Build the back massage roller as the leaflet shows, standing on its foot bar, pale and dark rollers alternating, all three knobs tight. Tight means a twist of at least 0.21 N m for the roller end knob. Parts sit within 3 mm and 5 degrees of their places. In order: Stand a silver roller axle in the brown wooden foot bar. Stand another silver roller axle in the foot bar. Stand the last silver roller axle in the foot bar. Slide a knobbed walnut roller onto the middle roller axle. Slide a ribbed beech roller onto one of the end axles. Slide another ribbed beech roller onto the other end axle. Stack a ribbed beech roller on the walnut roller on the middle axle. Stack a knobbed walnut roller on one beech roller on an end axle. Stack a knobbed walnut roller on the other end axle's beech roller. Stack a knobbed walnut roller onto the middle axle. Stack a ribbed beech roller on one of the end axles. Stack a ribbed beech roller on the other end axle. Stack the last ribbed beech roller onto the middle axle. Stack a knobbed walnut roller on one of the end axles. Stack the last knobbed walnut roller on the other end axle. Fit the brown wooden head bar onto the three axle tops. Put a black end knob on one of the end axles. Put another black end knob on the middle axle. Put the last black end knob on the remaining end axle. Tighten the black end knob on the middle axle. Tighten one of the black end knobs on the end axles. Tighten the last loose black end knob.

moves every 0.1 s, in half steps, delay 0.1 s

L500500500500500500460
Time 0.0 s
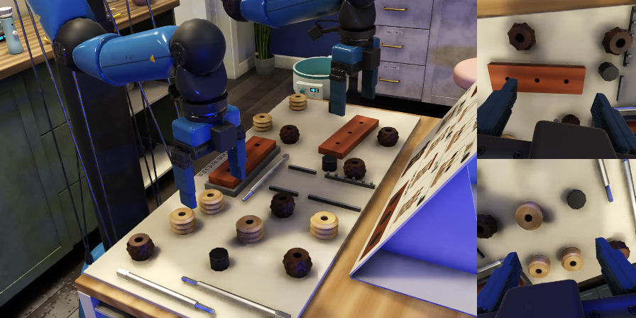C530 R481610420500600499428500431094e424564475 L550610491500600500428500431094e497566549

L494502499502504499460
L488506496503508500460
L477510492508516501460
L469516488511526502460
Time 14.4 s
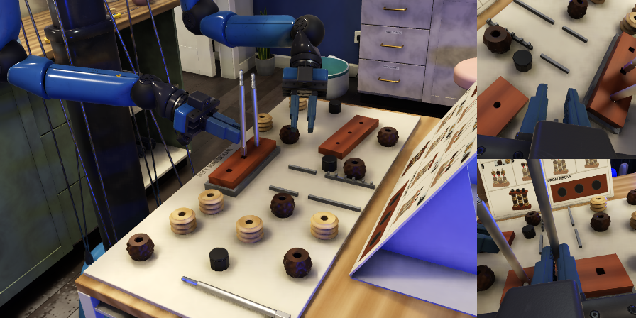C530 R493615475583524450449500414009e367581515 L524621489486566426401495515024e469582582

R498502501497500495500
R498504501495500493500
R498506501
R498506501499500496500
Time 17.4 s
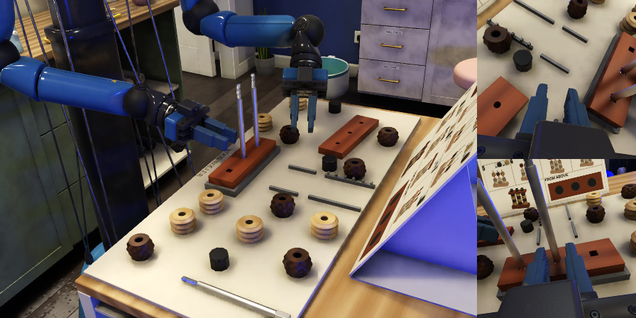C530 R486618477583520448447504416024e363580515 L524621489486566426401495515024e469582582

R481472467523518484500
R484474460526520484500
R488476459526520484500
R490480458526522481500
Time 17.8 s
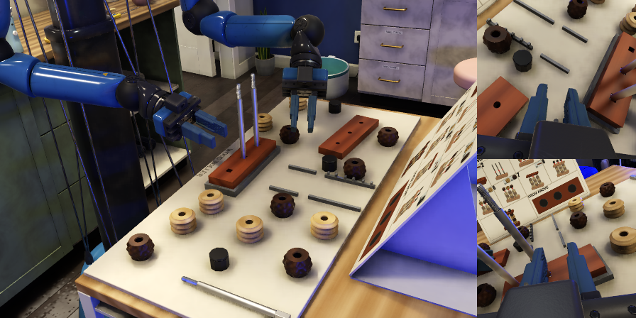C530 R482612470578520441437525426028e360579516 L524621489486566426401495515024e469582582

R491482457526522481500
R493484456524520483500
R496486456524520483500
R496486456526520481500
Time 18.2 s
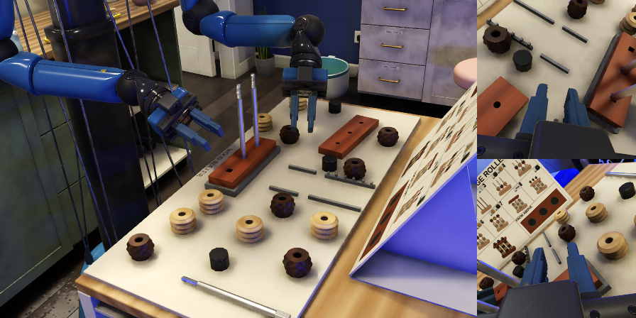C530 R480609460571522433432547444028e362579518 L524621489486566426401495515024e469582582

R496488456526520481500
R499492457526520481500
R503496456526520481500
R506496457526520481500
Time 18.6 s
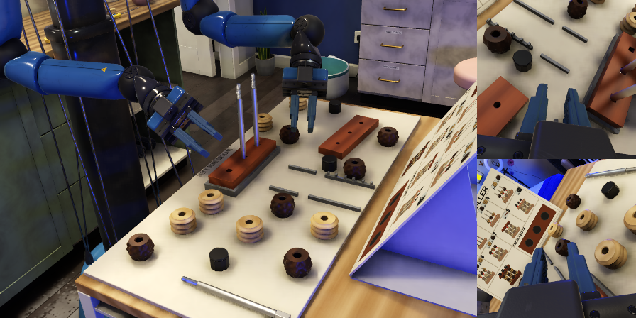C530 R479607452565526428433565463028e366580519 L524621489486566426401495515024e469582582

R506500457526520481500
R509502454526520481500
R511506453526520481500
R512508455526518481500
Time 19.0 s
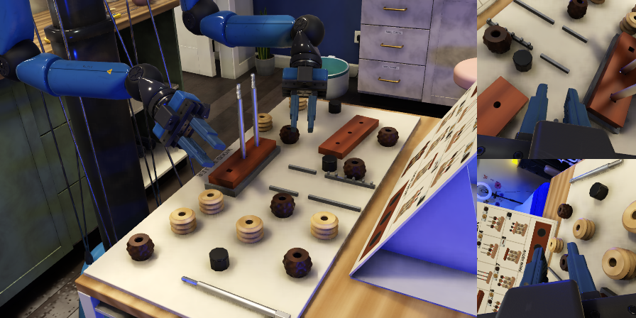C530 R481607440557532424442581491028e374582518 L524621489486566426401495515024e469582582

R512510455526518481500
R514510454528518480500
R515510452529518482500
R517510451527518483500
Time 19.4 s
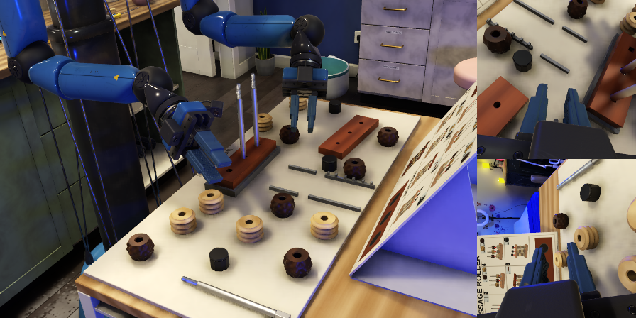C530 R484610430552540424455588516028e382583514 L524621489486566426401495515024e469582582

R518510450526518481500
R518512450528518480500
R521514451529516482500
R522512452529516482500
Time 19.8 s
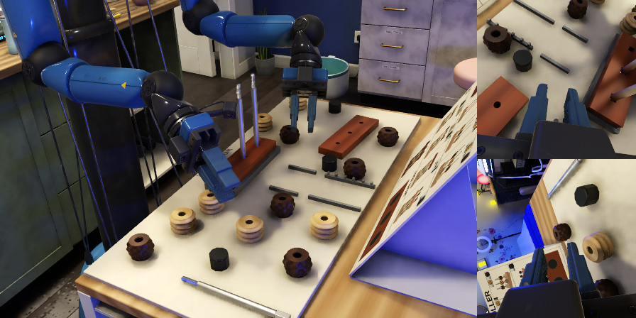C530 R488612418548549427472587540028e392582508 L524621489486566426401495515024e469582582

R520510452529516482500
R517508451529516482500
R514508451528514480500
R511510453528514480500
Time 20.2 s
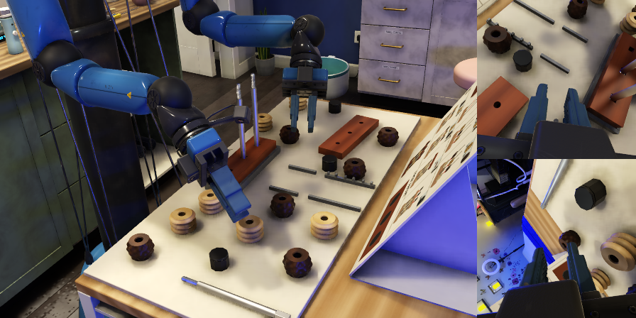C530 R492615409547556432488580558028e402580499 L524621489486566426401495515024e469582582

R510510456529516482500
R511508457529516482500
R511508460529514482500
R509510461529514482500
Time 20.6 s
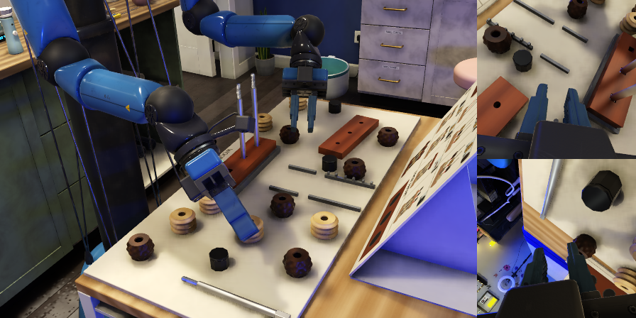C530 R495617397549564441509564577028e409576490 L524621489486566426401495515024e469582582

R507510465529516482500
R504510468529516482500
R501508467529514482500
R501508470529514482500
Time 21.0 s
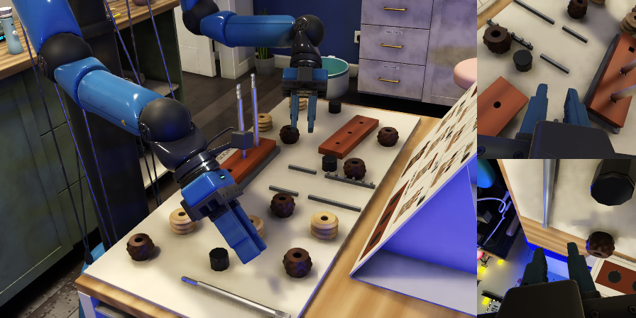C530 R496620390552568448525546585028e413572480 L524621489486566426401495515024e469582582

R500510473529516482500
R499510474529516482500
R495508476529516482500
R492506479527516483500
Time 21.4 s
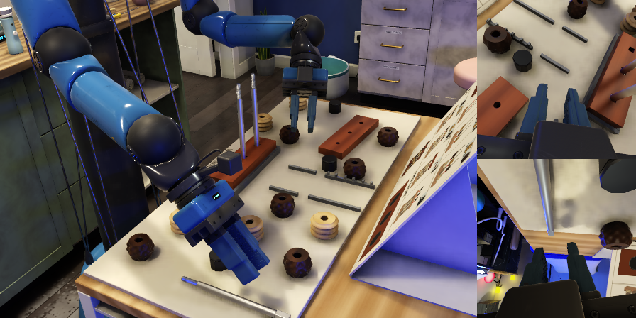C530 R496622383557571459542518589028e416567472 L524621489486566426401495515024e469582582

R494506485521514485500
R497504490515510490500
R498502494508504494500
hold
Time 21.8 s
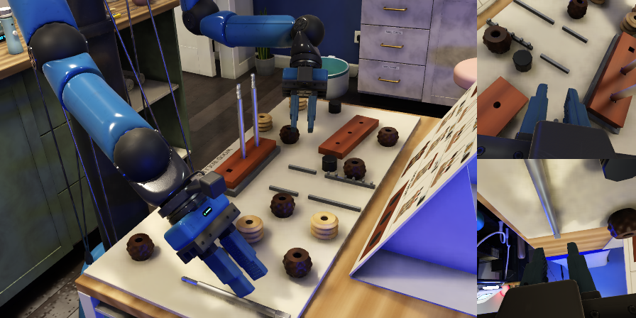C530 R495623380560571464551501586028e416563466 L524621489486566426401495515024e469582582

hold
hold
R501508502 L499496506503496500538
R501518502 L496492512507490500500
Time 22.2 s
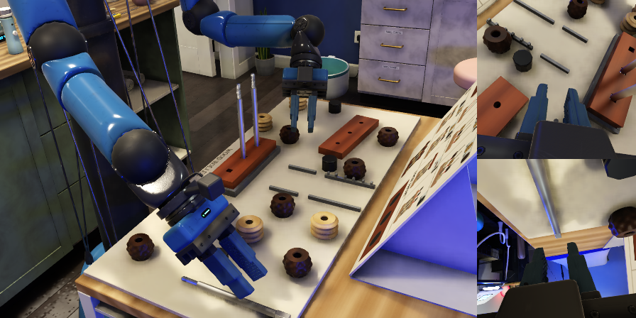C530 R495624380561571464551500586028e416563466 L524621489486566426401495514024e469582582

R503532500500502500500 L496490518512482499500
R503540500 L495488523513478498500
R502532499 L494490526516474498500
R500518500500500500472 L493494527516470498500
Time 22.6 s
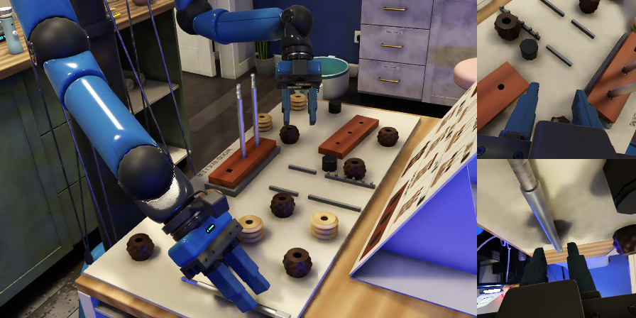C530 R496630380561571464551500586028e418561463 L523619493495572430400495502043e465583585

R500508500 L490498527514470500500
L487504526514472500500
L484510526514472500500
L484514526512474499500
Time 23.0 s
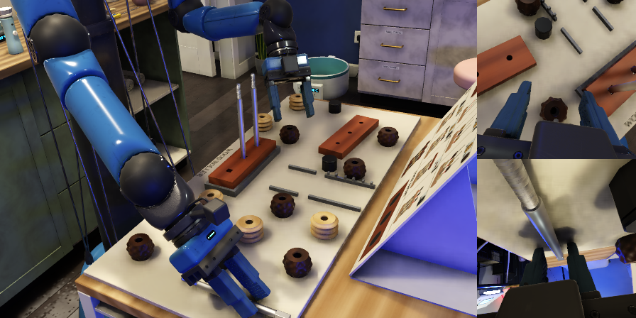C530 R496633380561571464551499586028e419559462 L521619499510580440402497479062e459583591

L487512524509480499500
L492508516507488500500
L496504508503494500500
R500496500
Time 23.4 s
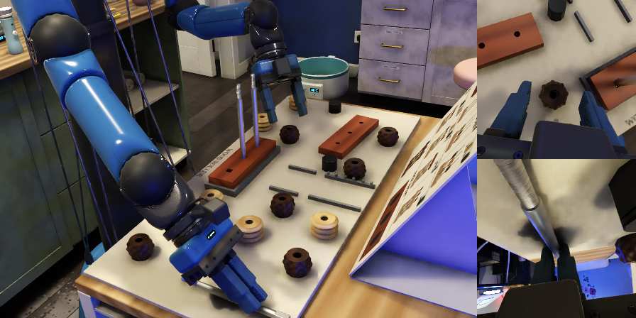C530 R496633380561571464551499586009e419559462 L518622504520584449407500464062e456582595

R500488500
R501476502
R502462503498498501500
R501450504495494503500
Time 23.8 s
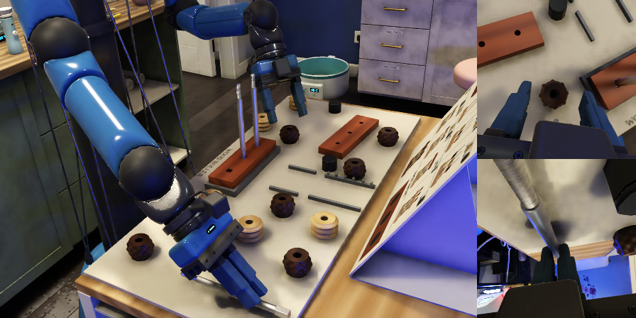C530 R496630380561571464551499586009e418561463 L518622504520584449407500463062e456582596

R500456510490488507500
R499468516483482510500
R497482520479476512500
R499488523479474512500
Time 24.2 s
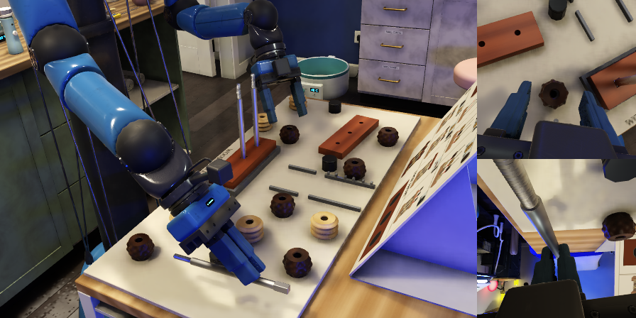C530 R496621383560571463541512590009e416565468 L518622504520584449407500463062e456582596

R499490526478474513500
R497490527476474515500
R499490526478474513500
R498492528479474515500
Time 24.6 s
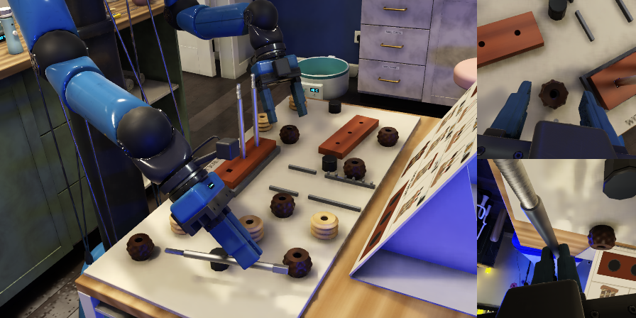C530 R496619387560571463523529593009e414569473 L518622504520584449407500463062e456582596

R498490528478474513500
R498490531478474513500
R496490532478474513500
R497492534477474516500
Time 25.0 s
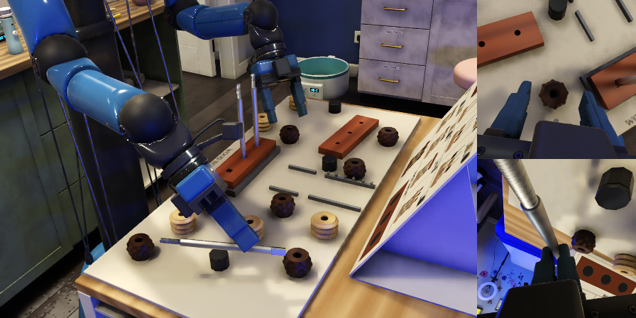C530 R495617395559572463497548588009e411572479 L518622504520584449407500463062e456582596

R497494537477474516500
R497492537478474513500
R498494538478474513500
R499496540478474513500
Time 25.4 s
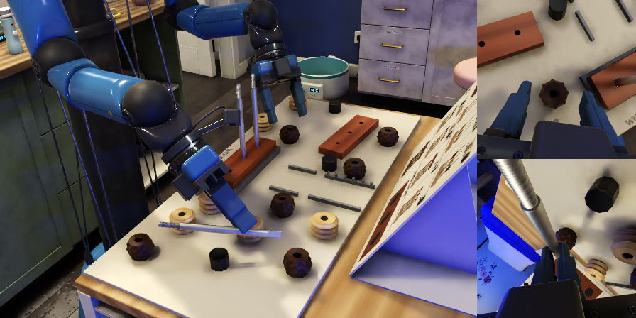C530 R494616402558572462474561575009e408575485 L518622504520584449407500463062e456582596

R498496538478474513500
R496496540479472515500
R495496541479472515500
R495496541478474513500
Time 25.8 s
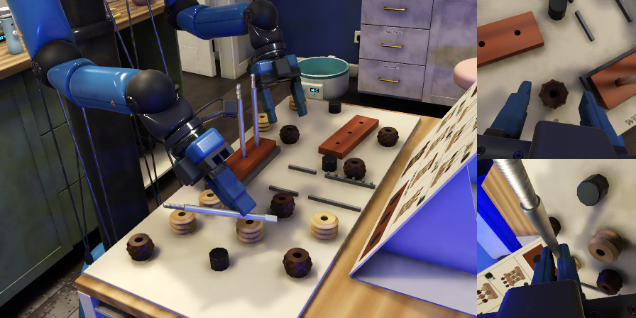C530 R494615411558572462453568556009e405578491 L518622504520584449407500463062e456582596

R495496541478474513500
R493494539478474513500
R495494541479474512500
R496496542478474513500
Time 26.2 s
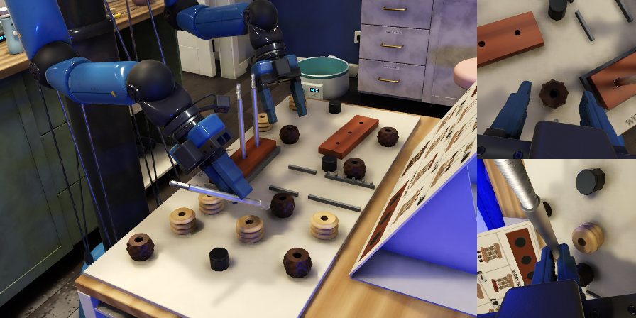C530 R493614420558572461436569533009e401580497 L518622504520584449407500463062e456582596

R493496539478474513500
R492496540478472513500
R492494540478472513500
R495492541478474513500
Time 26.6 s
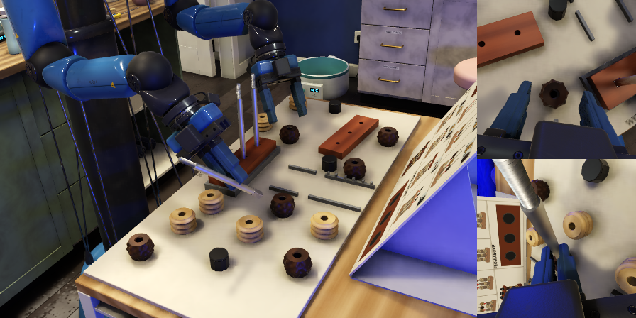C530 R491613429558571461425565507009e397581503 L518622504520584449407500463062e456582596

R493496542479474512500
R493498545480472514500
R493498542478472513500
R495498541478474513500
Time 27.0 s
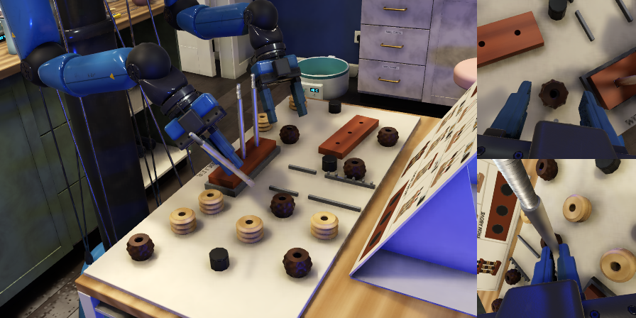C530 R490612439559571462419556480009e392582507 L518622504520584449407500463062e456582596

R493496539478474513500
R492496537478472513500
R491496536478472513500
R491496536479474512500
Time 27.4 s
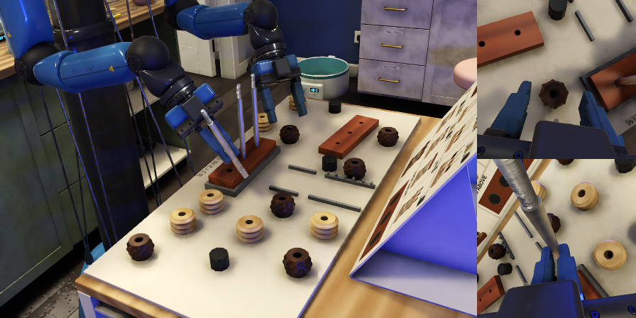C530 R488611447559571462421541454009e387583511 L518622504520584449407500463062e456582596

R492496537479474512500
R491496536478472513500
R491498536478472513500
R490498534479474512500
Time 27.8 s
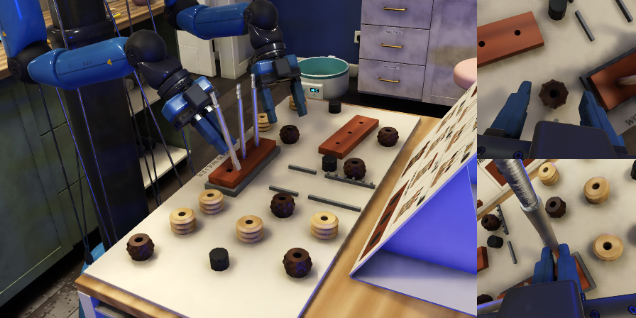C530 R487611454560571462428526435009e382583514 L518622504520584449407500463062e456582596

R490498531479474512500
R491498529479474512500
R492502523483478510500
R491508519487484506500
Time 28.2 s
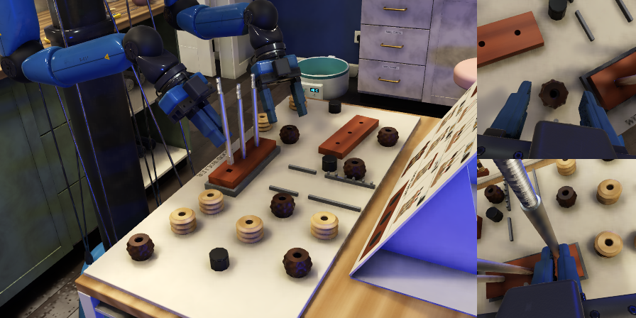C530 R485611462560571463443506418009e378582516 L518622504520584449407500463062e456582596

R495510511492490503500
R499508506
hold
R500500500500500500500
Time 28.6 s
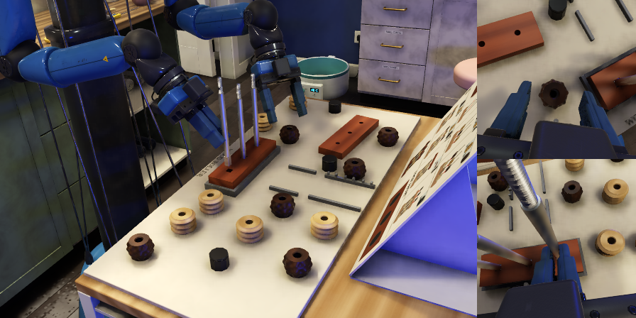C530 R484613464561570463448500414009e375582517 L518622504520584449407500463062e456582596

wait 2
R500500500
R500504500
R500508500498500501500
R500508500
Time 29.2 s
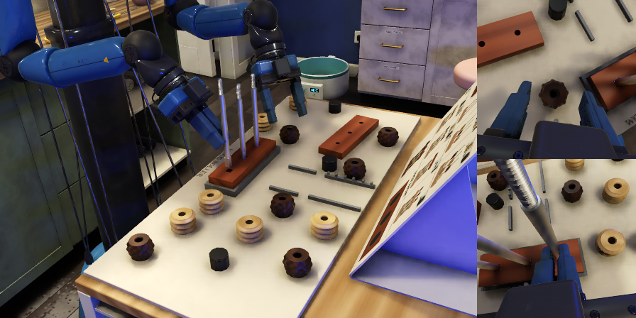C530 R484613464561570463448500414009e375582517 L518622504520584449407500463062e456582596

R500506500
R500506500
R500508500
R500508500
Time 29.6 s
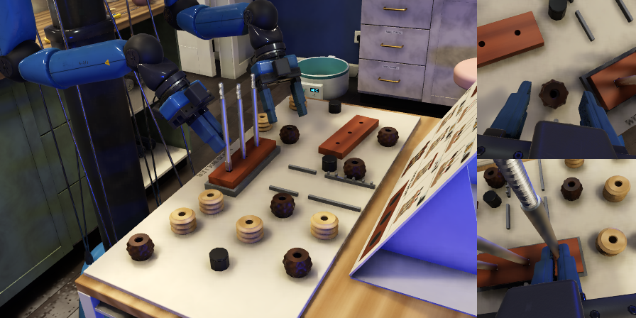C530 R484615464561570463448499414009e375582517 L518622504520584449407500463062e456582596

R498508501
R498510501
R500510500
R501508502
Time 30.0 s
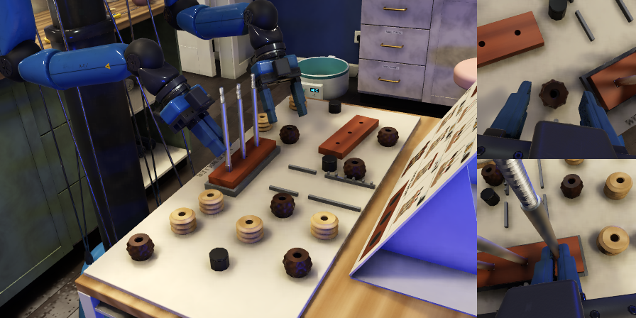C530 R484618464561570463448499414009e375582517 L518622504520584449407500463062e456582596

R500506503
R498508501
R500508500
R498508501
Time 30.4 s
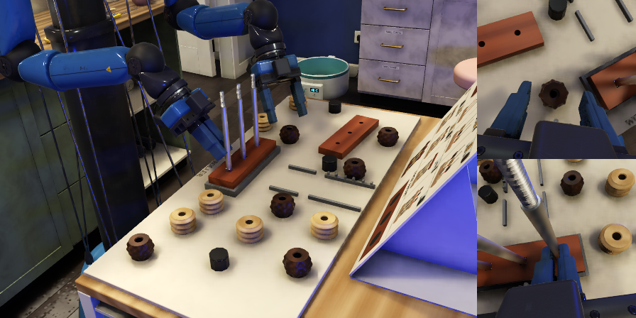C530 R484620464561570463448499414009e375582517 L518622504520584449407500463062e456582596

R498506501
hold
hold
hold
R498500501500500500515 L498512501
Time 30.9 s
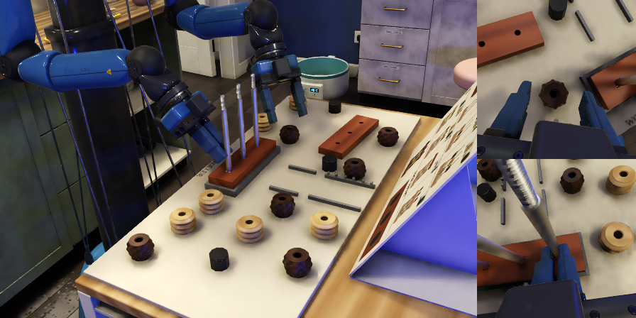C530 R484621464561570463448499414009e375582517 L518622504520584449407500463062e456582596

L498528501
L500538503
L500542503
L500532503
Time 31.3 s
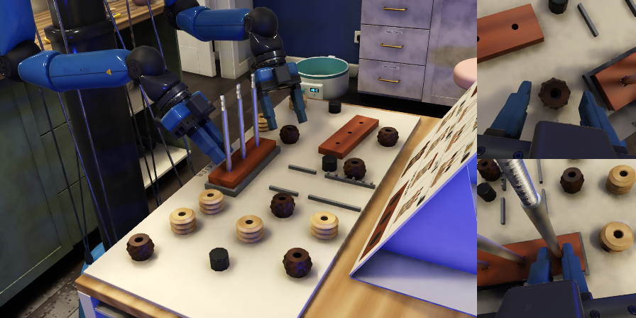C530 R484621464561570463448499414024e375582517 L518627505520584449407500463062e456582596

R500498500 L500518500502500499460
R492494506 L500508500502500499460
R480490510501500502538 L500502500500500500460
R467482506 L500498500
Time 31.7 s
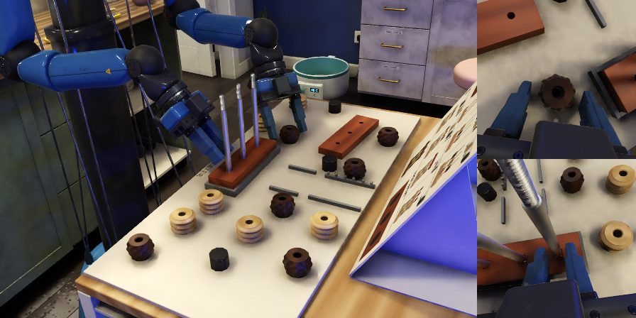C530 R483620465561570463448499414024e374582517 L518632505520584449407500463062e455582596

R456476497502502506500 L500498500500500500460
R455476471502502513500 L500498500500500500460
R461478442503500518500 L500500500500500500490
R480484423504494519500 L500500500500500500490
